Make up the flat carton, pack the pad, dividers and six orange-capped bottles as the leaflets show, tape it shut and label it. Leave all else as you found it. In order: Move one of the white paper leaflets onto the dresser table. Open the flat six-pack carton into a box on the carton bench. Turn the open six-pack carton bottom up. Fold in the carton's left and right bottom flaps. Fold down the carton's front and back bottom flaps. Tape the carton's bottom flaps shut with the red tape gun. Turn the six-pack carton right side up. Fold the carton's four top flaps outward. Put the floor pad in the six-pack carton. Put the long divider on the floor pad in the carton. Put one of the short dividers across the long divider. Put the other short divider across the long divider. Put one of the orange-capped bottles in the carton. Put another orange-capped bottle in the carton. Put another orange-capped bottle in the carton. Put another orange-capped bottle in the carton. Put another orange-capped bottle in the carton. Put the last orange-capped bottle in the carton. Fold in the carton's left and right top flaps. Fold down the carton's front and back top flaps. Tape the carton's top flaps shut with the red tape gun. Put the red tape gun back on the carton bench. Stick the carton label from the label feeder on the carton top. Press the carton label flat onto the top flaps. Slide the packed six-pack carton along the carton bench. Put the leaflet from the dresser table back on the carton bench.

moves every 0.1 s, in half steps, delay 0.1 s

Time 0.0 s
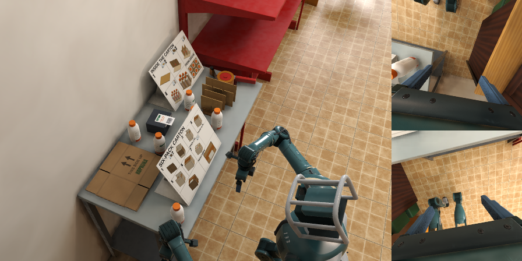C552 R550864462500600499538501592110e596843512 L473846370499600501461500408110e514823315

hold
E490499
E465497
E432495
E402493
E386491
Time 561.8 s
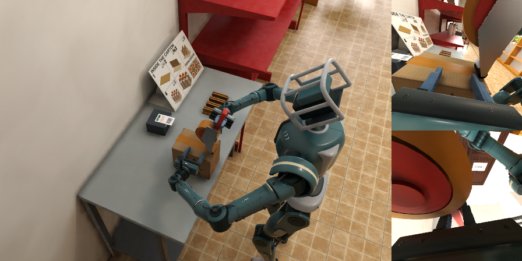C552 R520800494476452416587528459022e594837582 L497852497541516590591501458067e518817393

R522504491503500507500
R524506490504500509500
R526506489504500509500
R524508490504500509500
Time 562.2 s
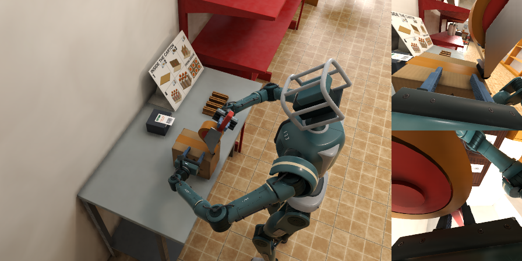C552 R525801492480453414585534461022e596838582 L497852497541515590591501458067e518817394

R524508490505500513500e507498506
R524508490506498515500
R527510486507498517500
R529514486507500517500
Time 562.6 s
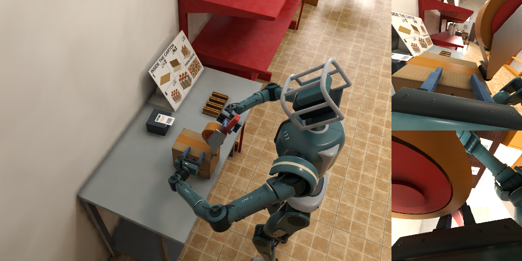C552 R531803490483455412583542463022e598838583 L497852497541515590591501458067e518817394

R531518487508500518500
R531522487509500520500
R531526487509500520500
R529530486509500522500
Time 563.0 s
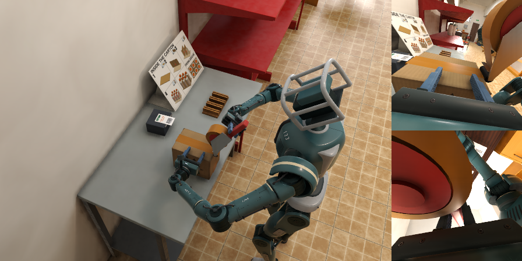C552 R538807486489457410577554465022e601840583 L497852497541515590591501458067e518817394

R529532487510500524500
R531530487512500528500
R529530487511500526500e506498504
R525528487510500524500
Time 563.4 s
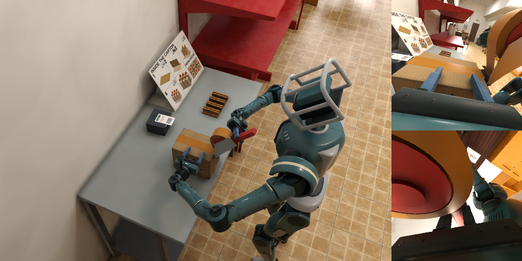C552 R545813483495462408568567469022e603842583 L497852497541515590591501458067e518817394

R521524489509500522500
R513514495507500517500
hold
R498500501
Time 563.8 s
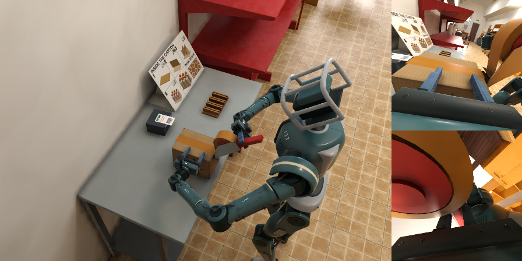C552 R549817482498466406561574472022e604842584 L497852497541515590591501458067e518817394

hold
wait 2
R502506499504500509500
R508512494506500515500
R509516496506500515500
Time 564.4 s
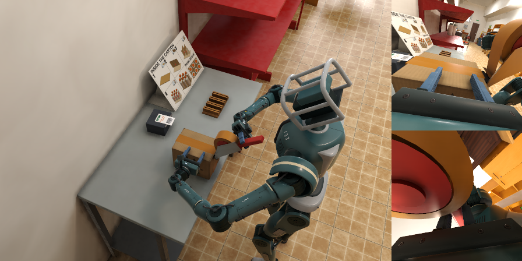C552 R550819481500467406559576473022e605842584 L497852497541515590591501458067e518817394

R507518497505500513500
R504518498505502511500e508514492
R500518500
R496516502
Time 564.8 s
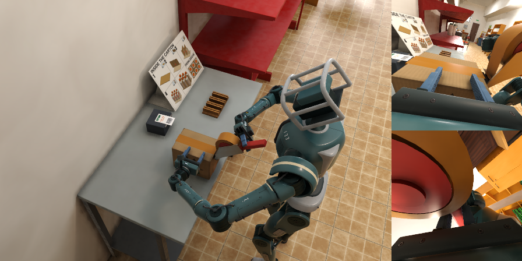C552 R552822480501470405554580475022e607845583 L497852497541515590591501458067e518817394

R496516500
R496516500502500506500
R496514502
R496514502
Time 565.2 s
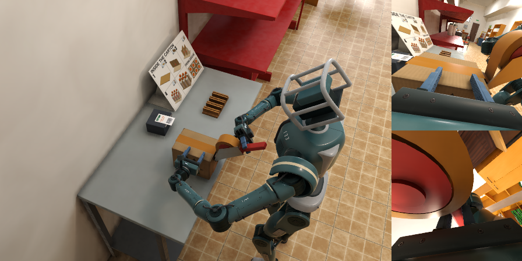C552 R553826480501470405554580475022e607846582 L497852497541515590591501458067e518817394

R496512502e507512491
R494510502
R494508502e504512490
hold
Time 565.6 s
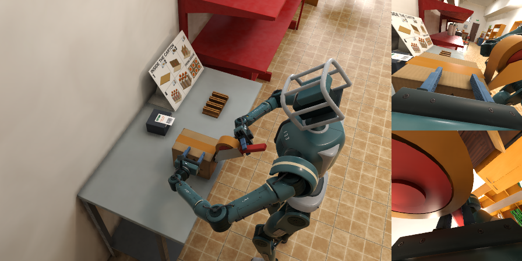C552 R553828480501470405554581475022e609848580 L497852497541515590591501458067e518817394

hold
hold
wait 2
R486490504497500499500
R479482507495500493500
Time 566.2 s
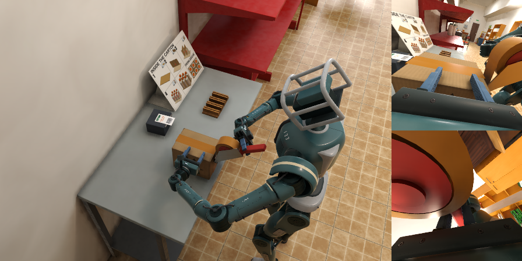C552 R552829480501470405554580475022e609849579 L497852497541515590591501458067e518817394

R474478511495500489500
R472478512495500487500
R472478512495500487500
R475480513493500490500
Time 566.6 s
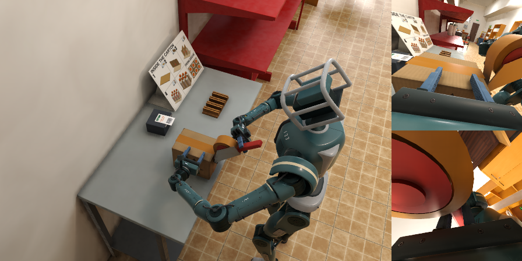C552 R548825482497465406563572471022e607849579 L497852497541515590591501458067e518817394

R475482513494502492500
R476484510496502491500
R476484510496500491500
R478486509497500493500
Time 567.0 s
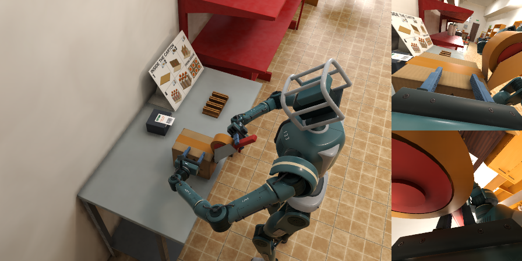C552 R543821484493461408571563468022e606849579 L497852497541515590591501458067e518817394

R478488509497502493500
R480490509498502494500
R487494505
hold
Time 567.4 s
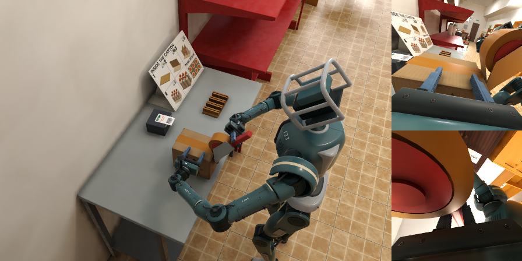C552 R540819485490458410575556465022e606849578 L497852497541515590591501458067e518817394

hold
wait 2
R507496497502500504500
R517488493501500502500
R518470497499500498500
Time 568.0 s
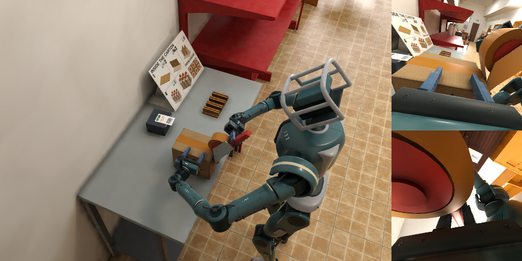C552 R541819485490458410575556465022e606849579 L497852497541515590591500458067e518817394

R513454505498498496500 L501512497496500502503
R507440517497498497500e497472523 L499506498494500502500
R503434523497500497500 L498496496493498503494
R498434527496500495500 L498482494491498504500
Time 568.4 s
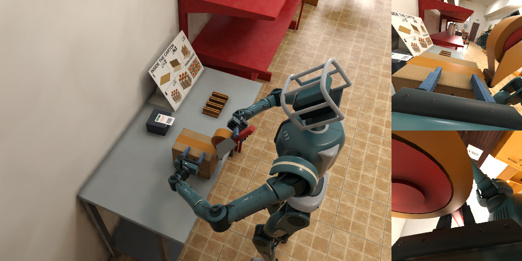C552 R543810486489458410577554465022e607845582 L497852497541516590591500458070e518816393

R495438530498500494500 L496468491489498505488
R489448541497500493500 L494462485485500506500
R483456551496500491500 L491462478483500507494
R478466560494500492500 L487466471484500509500
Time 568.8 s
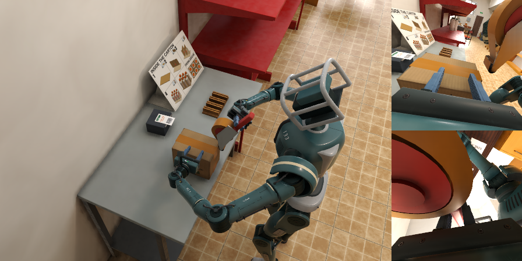C552 R542798493487456411580549464022e606839587 L496847495539525588591500459057e518810390

R478472560494500492500 L488470466483500507496
R476476560494502492500 L489472468485500506500
R478476560494500492500e510476519 L488476472487500505497
R478476561496500491500 L491482478489500505500
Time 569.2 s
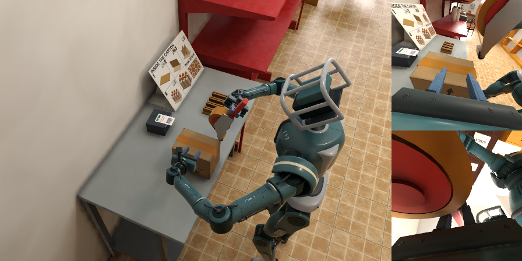C552 R536791508482454413583540462022e609833592 L493839488537539585592500460044e519801385

R477476562496500491500 L493486483491500504500
R477476562496500491500 L498492490
R476476560494500492500
R478476555494500492500
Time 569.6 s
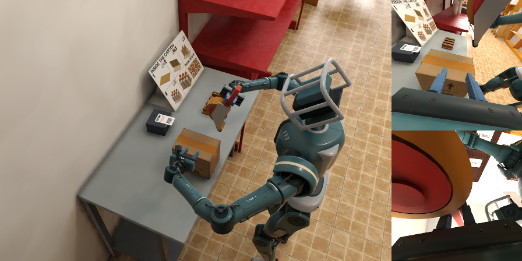C552 R532786521479453414586532461022e611828595 L491837485536544582592500460044e520798384

R480480550497500493500
R484482539498500494500
R488486529498502496500
R494490516
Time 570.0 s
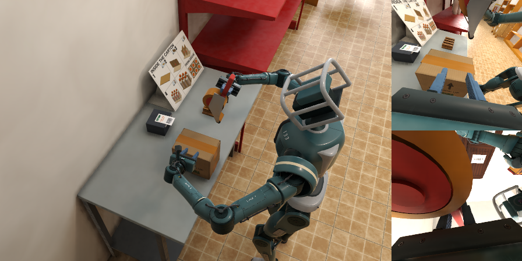C552 R528783531476452416588526460022e611826596 L491837485536544582592500460044e520798384

R498496505498500501500
hold
hold
R490488507495502489500
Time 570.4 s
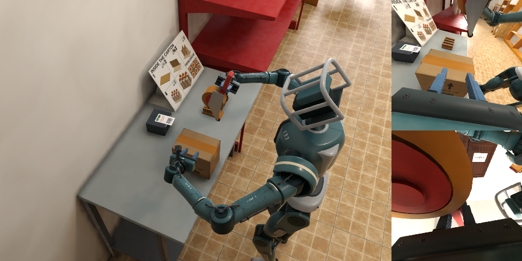C552 R527782532476451416588525460022e611826596 L491837485536544582592500460044e520798384

R479478513488504477500 L500500500
R474474515486506471500
R472476516484504472500
R471476519483504470500e504482509
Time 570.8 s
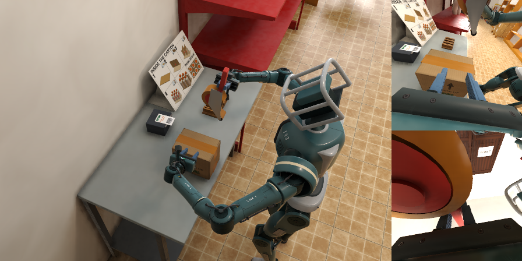C552 R523779535467450420590509457022e612824597 L491837485536544582592500460044e520798384

R471478519483504470500
R475482517484504472500
R477484516483504470500
R477488516483504470500
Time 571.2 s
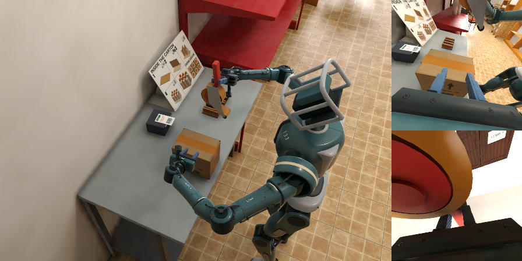C552 R517775539452449428587481455022e613821599 L491837485536544582592500460044e520799384

R477488518481504471500
R477488518481504471500
R478490520481504471500
R478494520479504472500
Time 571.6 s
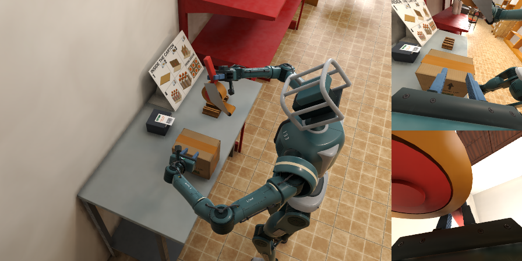C552 R513773542441452435580460456022e613819599 L491837485536544582592500460044e520799384

R480496519479504472500
R482496519479504472500
R483498520479504470500
R483502520479504470500
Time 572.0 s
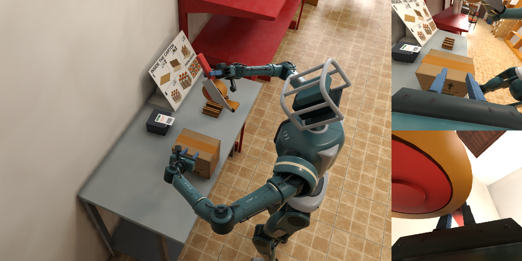C552 R508772546429457444568438462022e615816600 L491837485536544582592500460044e520799384

R484506520479506470500
R486508519479506470500
R489508520479504470500
R489510520477504471500
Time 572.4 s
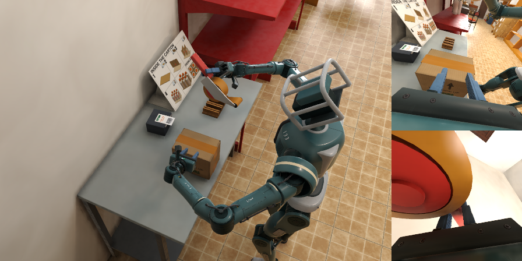C552 R505774551418467454549417472022e617812602 L491837485536544582592500460044e520799384

R489514520477506471500
R491516519477506471500
R493516520477506471500
R497518519477506471500
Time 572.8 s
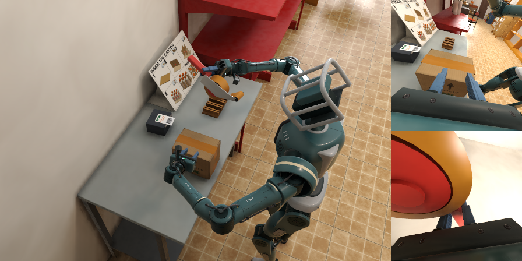C552 R503777555410478462530406485022e619808603 L491837485536544582592500460044e520799384

R499520518477508471500
R499522518477508471500e507496501
R499524518477508471500
R503526516477508471500
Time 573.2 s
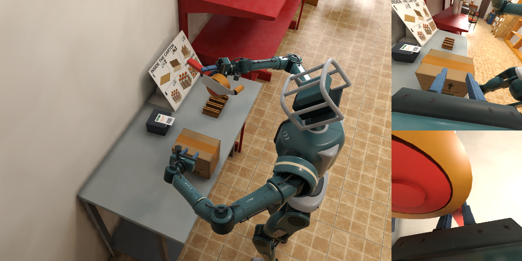C552 R502782559405492469508400500022e621807603 L491837485536544582592500460044e520798384

R506526515475510472500
R508526514476510473500
R508526514478510474500
R506516508486506482500
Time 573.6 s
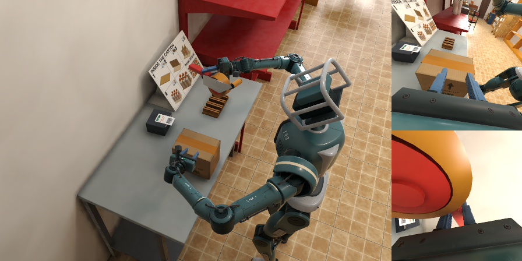C552 R504788562403506476490402517022e622806604 L491837485536544582592500460044e520798384

hold
hold
hold
R506510504488504488500
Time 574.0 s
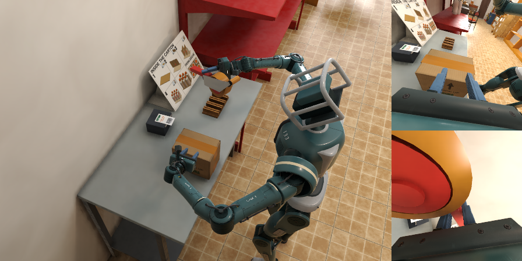C552 R504789563403510478485403521022e622806604 L491837485536544582592500460044e520798384

R513524510479508476500
R519530514477512473500
R520532516477512473500
R521532513477514473500
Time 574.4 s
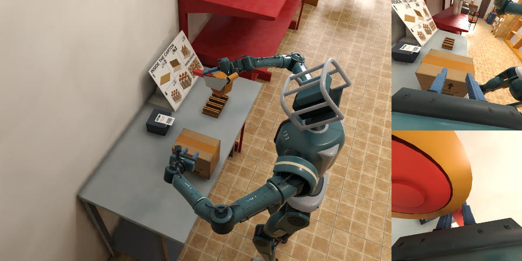C552 R507794565404523482472410534022e624805604 L491837485536544582592500460044e520798384

R524534509477514471500
R527532506479514472500
R527530508479514472500
R530530509479514472500
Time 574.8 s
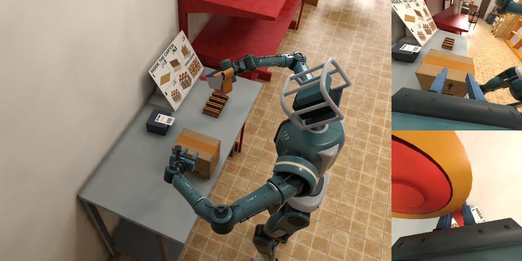C552 R511801567408537486461421548022e626804604 L491837485536544582592500460044e520798384

R532530508480514474500
R533528506480514474500
R535528505482516473500
R536528504482516473500
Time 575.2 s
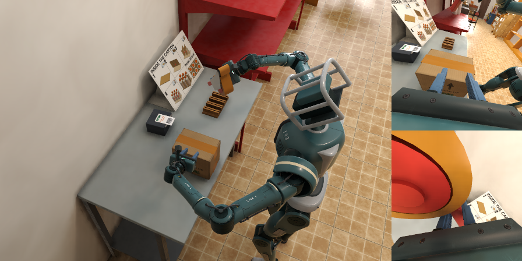C552 R519808569417555490453440564022e628802605 L491837485536544582592500460044e520798384

R540530502482518473500
R545528503484518472500
R546528502485518474500
R546526502485516474500
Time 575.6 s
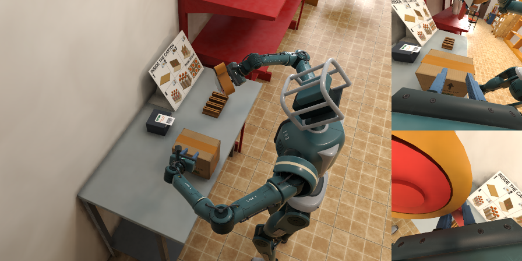C552 R526813569427568493451455575022e629802605 L491837485536544582592500460044e520798384

R548526501485516474500
R551522502486518473500
R551520502488520472500
R552518500488520472500
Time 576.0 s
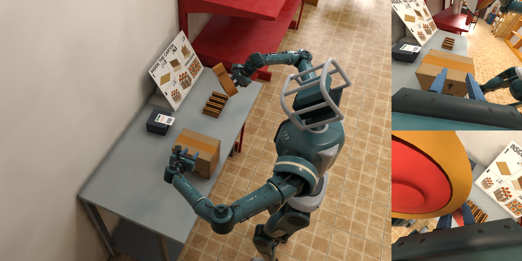C552 R538819570442581495456474586022e632800605 L491837485536544582592500460044e520798384

R554518499489518474500
R556516500492518475500e515488500
R555512501492518475500
R556512500492518475500
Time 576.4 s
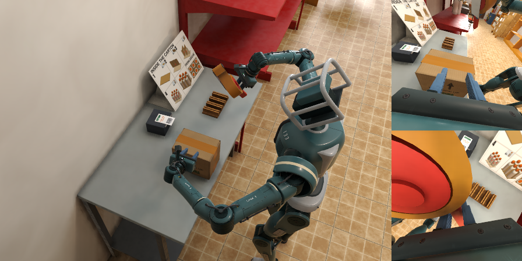C552 R549823570458591496465488593022e635798605 L491837485536544582592500460044e520799384

R558510499493518475500
R561508500495518474500
R561504500495518474500
R560504498495518474500
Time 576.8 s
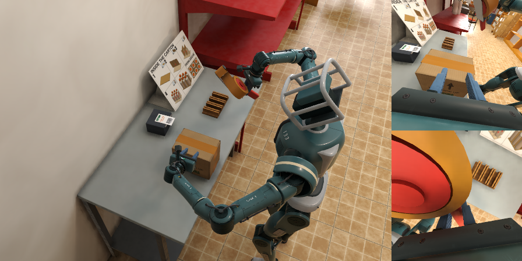C552 R561826570476597497476497597022e637798605 L491837485536544582592500460044e520798384

R556502498497518477500
R534500498498510486500
R513498499
hold
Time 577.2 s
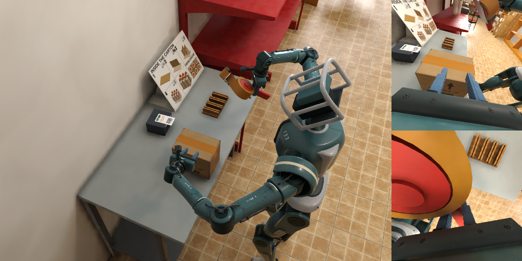C552 R570826570490599497486501599022e638797605 L491837485536544582592500460044e520798384

R498498501499500503500
B501500500
R500496500500500504500 B507496500
B519490500
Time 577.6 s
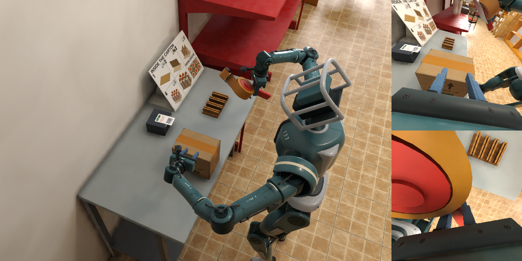C552 R570826570490599497486501599022e638797605 L491837485536544582592500460044e519798385

B533483500
B545477501
B551474501
R498500501 B552473501
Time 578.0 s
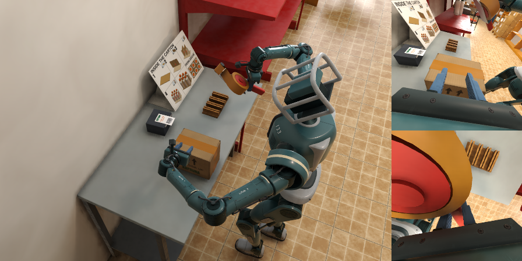C552 R562826580489599498486501599022e630797615 L483837495536544582592500460044e511798394

R499498498 B549475500
B543478500
B533484500
B519490501
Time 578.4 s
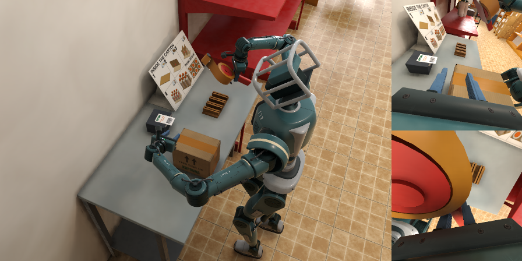C552 R546826599489599497486501599022e614797633 L467837513536544582592500460044e496798412

hold
hold
hold
hold
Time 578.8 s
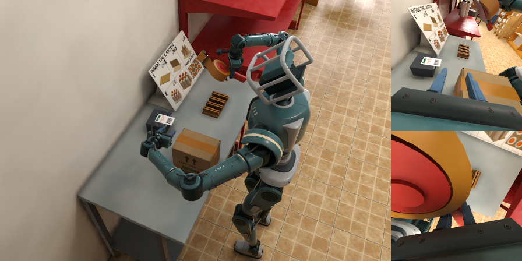C552 R543826602489599497485501599022e611797637 L464837517536544583592500460044e493798416

hold
hold
hold
hold
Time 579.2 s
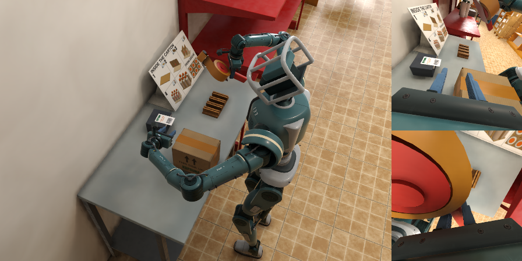C552 R542826602489599497486501599022e611797637 L464837517536544583592500460044e493798416

hold
R505498513500502500500
R511500526499506498500
R519504544498510496500
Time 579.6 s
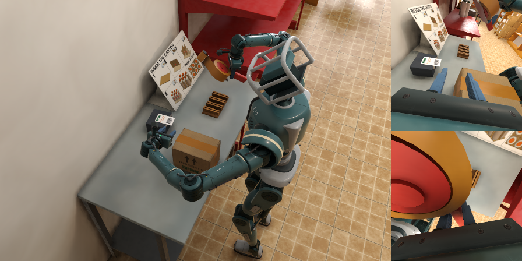C552 R543826603490599498486501599022e611797637 L464837517536544583592500460044e493798416

R524508557500510494500
R529512568500512494500
R531514574500514494500
R534512577501516491500
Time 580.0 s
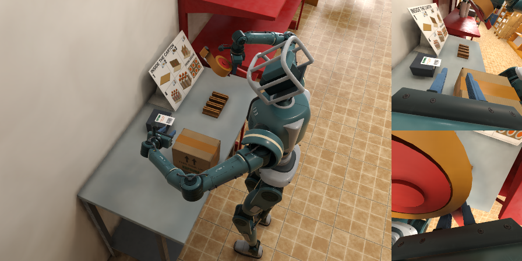C552 R548829617495600498495502600022e622796636 L464837517536544583592500460044e493798416

R535512578501514491500
R530516576501514491500
R527522575500514489500
R527530575500514489500
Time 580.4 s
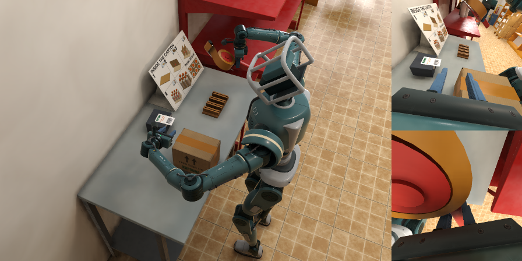C552 R555833633503600498506502600022e627796634 L464837517536544583592500460044e493798416

R525538570499514487500
R522546567498514486500
R519552559498512486500
R517556556498510486500
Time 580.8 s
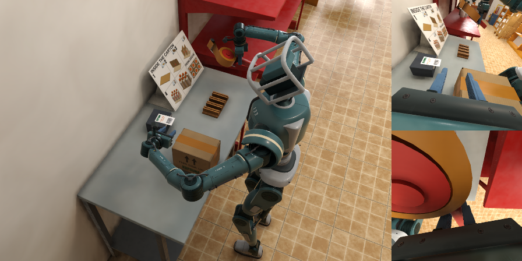C552 R560842648514599495517502599022e625797635 L464837517536544583592500460044e493798416

R515560550497508484500
R513566542497508482500
R510570535497506482500
R508574525497504482500
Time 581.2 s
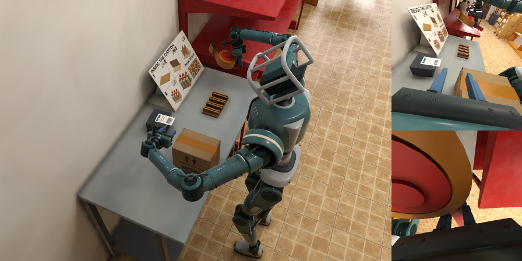C552 R563854658526596492523502597022e620800636 L464837517536544583592500460044e493798416

R508576514496502480500e454524504
R508578508494500481500
R505576507495500483500
R503574503496500486500
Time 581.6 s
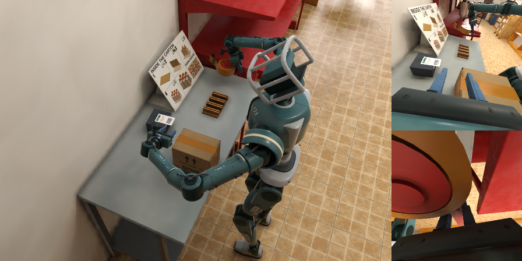C552 R565873662542590487525502597022e607808637 L464837517536544583592500460044e493798416

R501568502499500492500
R498554501
R498538501
R498518501
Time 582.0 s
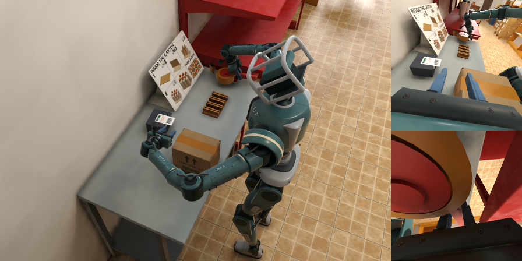C552 R565886662548587486526502597022e601814635 L464837517536544582592500460044e492798416

hold
hold
hold
hold
hold
